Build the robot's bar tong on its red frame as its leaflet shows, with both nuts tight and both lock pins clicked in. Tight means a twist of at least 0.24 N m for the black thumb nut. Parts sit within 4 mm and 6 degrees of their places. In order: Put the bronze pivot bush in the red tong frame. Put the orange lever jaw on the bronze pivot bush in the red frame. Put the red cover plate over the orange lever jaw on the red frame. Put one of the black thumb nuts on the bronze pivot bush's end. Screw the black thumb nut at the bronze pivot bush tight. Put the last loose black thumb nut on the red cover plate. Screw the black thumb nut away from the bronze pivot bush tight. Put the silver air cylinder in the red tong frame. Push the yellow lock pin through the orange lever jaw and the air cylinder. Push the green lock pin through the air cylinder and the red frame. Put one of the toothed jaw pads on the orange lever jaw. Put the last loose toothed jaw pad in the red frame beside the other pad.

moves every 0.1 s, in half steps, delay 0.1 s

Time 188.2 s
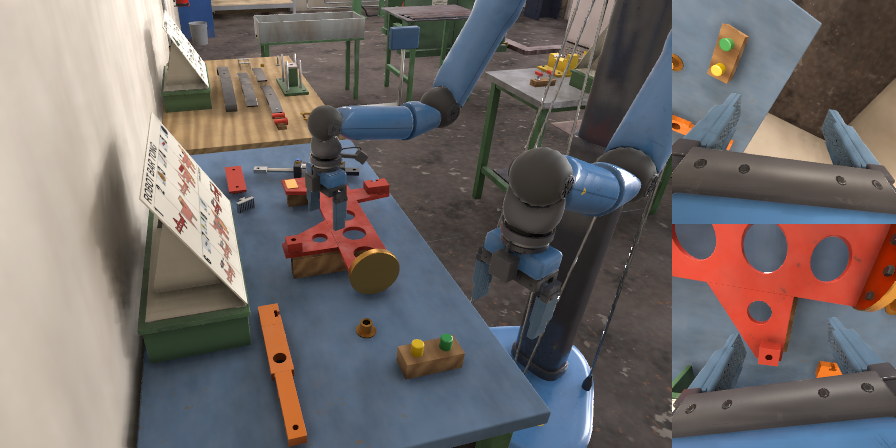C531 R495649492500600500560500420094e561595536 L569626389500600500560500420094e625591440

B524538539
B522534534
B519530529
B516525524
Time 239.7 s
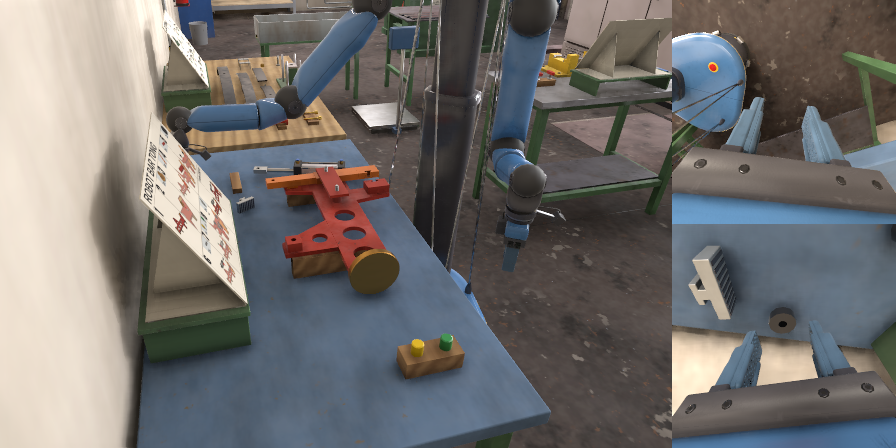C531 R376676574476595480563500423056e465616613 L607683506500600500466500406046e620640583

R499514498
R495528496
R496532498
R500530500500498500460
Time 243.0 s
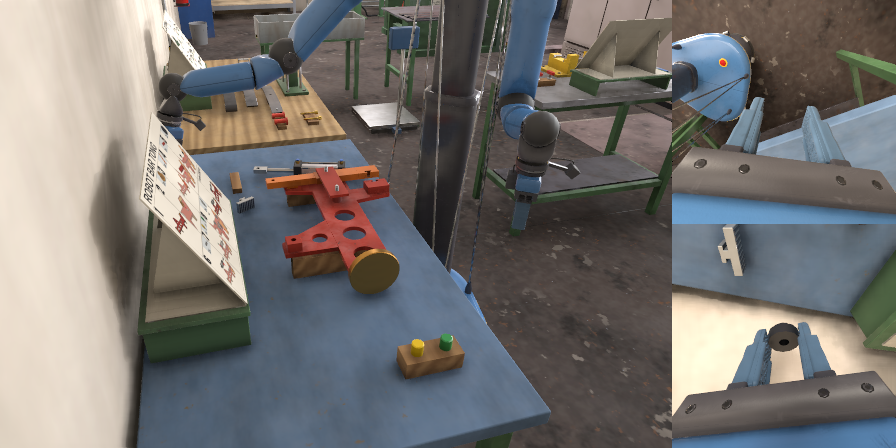C531 R376653574476595480564500423033e464583612 L607652506500600500466500406046e620608583

R526498502501488502500
R554498505501474502500
R588500508500458500500
R612500511499446498500
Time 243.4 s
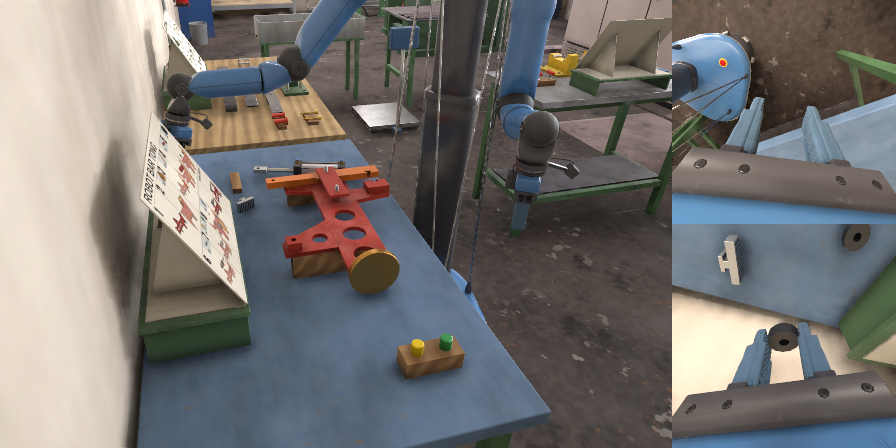C531 R387652575480595477577501437033e474592616 L607652505500600500466500406046e620608583

R624498515499440498500
R625494514500438500500
R624494512500438500500
R624494512501436497500
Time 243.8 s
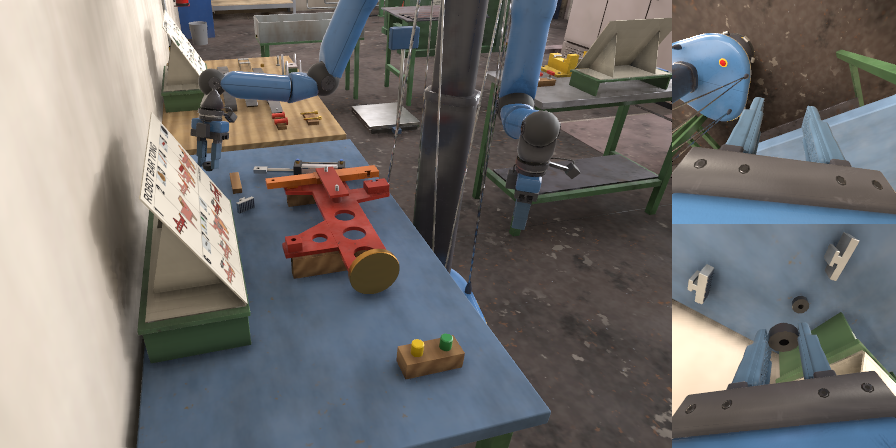C531 R414651578492595470598501478033e494603623 L608652506500600500466500406046e620608583

R623494513501436497500
R624494515500438500500
R625494517500438500500
R624496519501438497500
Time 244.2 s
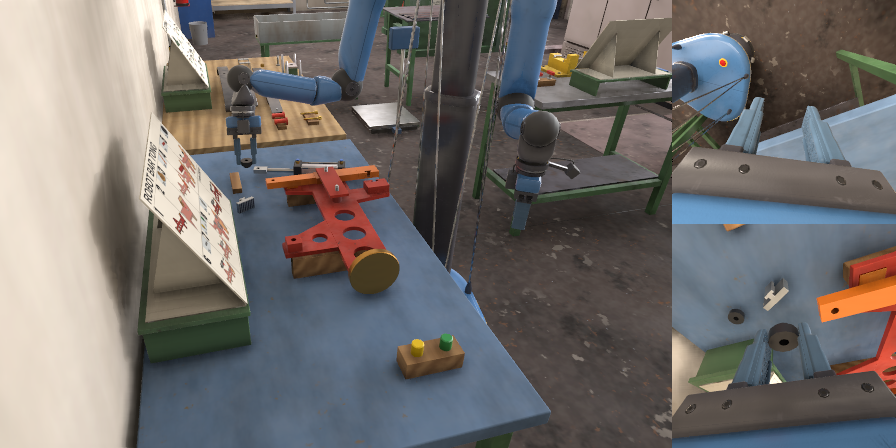C531 R442650581506595470597502526033e511608628 L607652505500600500466500406046e620608583

R624498519501436497500
R625500517502436499500
R624498519502438499500
R622498519499438498500
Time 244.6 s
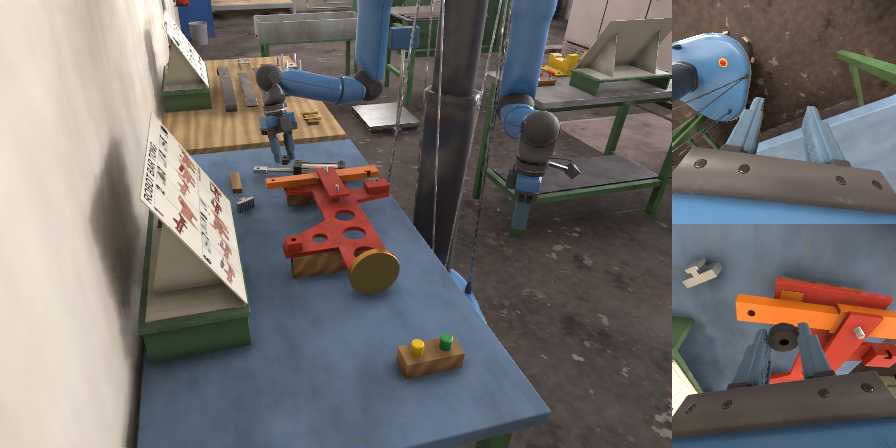C531 R469650586519596478574501567033e527608635 L607652506500600500466500406046e620608583

R618500517497440499500
R607504515498446501500
R573514511500462500500
R538522506502480496500
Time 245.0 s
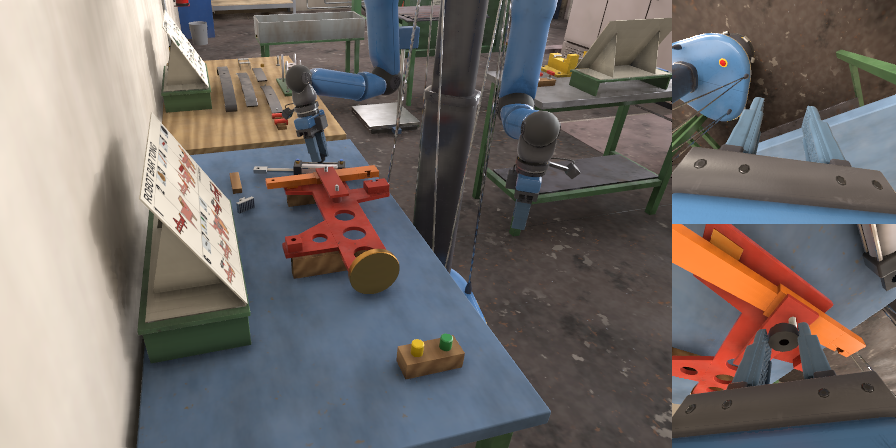C531 R491651589526596486543502590033e538607645 L608652506500600500466500406046e620608583

R516516502502492496500
hold
hold
hold
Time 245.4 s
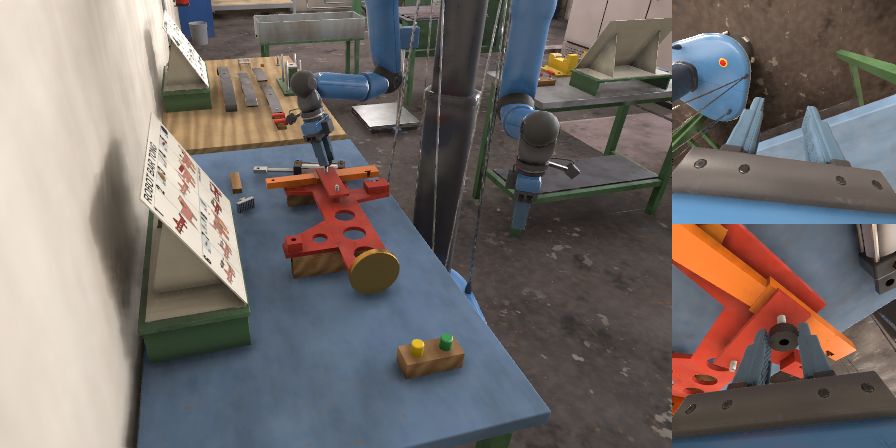C531 R493653589528595488540500592033e539607645 L607652505500600500466500406046e620608583

hold
hold
R500498500499494496500
R499498498497490492500
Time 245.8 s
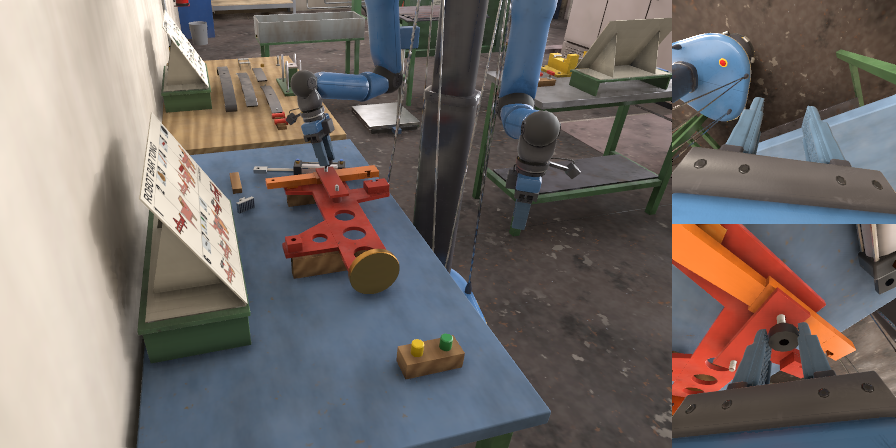C531 R493653589529595488538500593033e538607645 L608652506500600500466500406046e620608583

R496500498498492494500
R497504499
R503508501
R503508501
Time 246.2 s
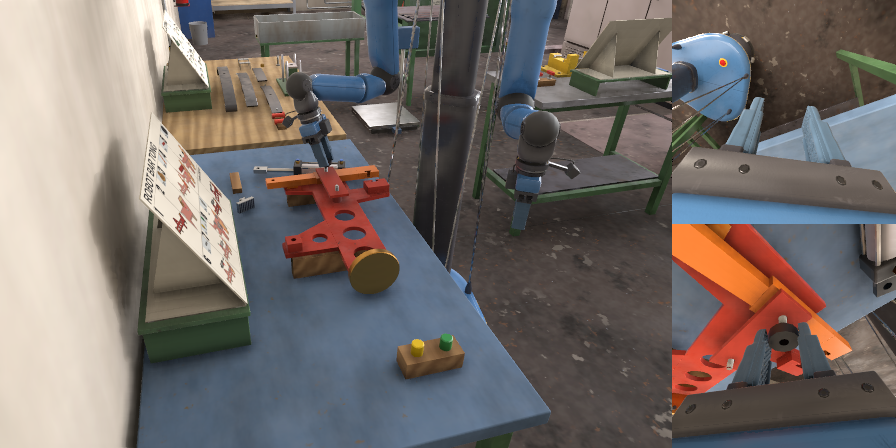C531 R492654589532594489535500594033e537607644 L607652505500600500466500406046e620608583

R503506501
hold
hold
hold
